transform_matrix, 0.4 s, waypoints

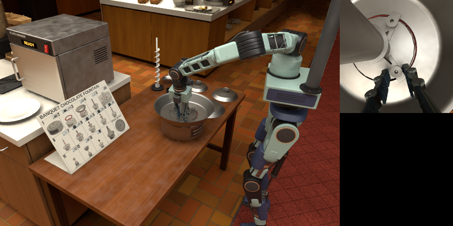R 470 168 140, -3 -22 -97, -99 11 0, 31. Base. Camera 151 1313 923, 27 -80 -54, -95 -33 1
matrix: -0.111 -0.993 -0.029 0.470 -0.968 0.115 -0.222 0.168 0.224 0.003 -0.975 0.140; gripper: 0.031
base: 0.000 0.000 0.000

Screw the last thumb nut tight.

matrix: 0.337 -0.939 0.073 0.467 -0.915 -0.345 -0.210 0.168 0.222 0.004 -0.975 0.140
